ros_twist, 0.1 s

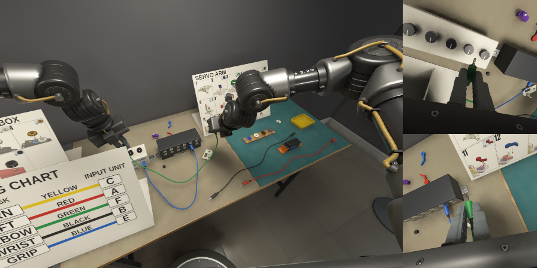R 578 -96 156, 52 21 -83, 19 -97 -12, 11. L 522 252 151, 9 -16 -98, 46 -87 18, 11. Base. Camera 129 -6 628, 67 -5 -74, -7 -100 0

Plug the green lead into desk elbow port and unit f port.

right_twist: {linear: {x: -0.015, y: 0.156, z: -0.161}, angular: {x: 0.00, y: -0.08, z: 0.38}}
right_gripper: {position: 0.000}
left_twist: {linear: {x: -0.147, y: 0.041, z: -0.153}, angular: {x: -0.01, y: 0.38, z: -0.39}}
left_gripper: {position: 0.000}
cmd_vel: {linear: {x: 0.000, y: 0.000}, angular: {z: 0.00}}
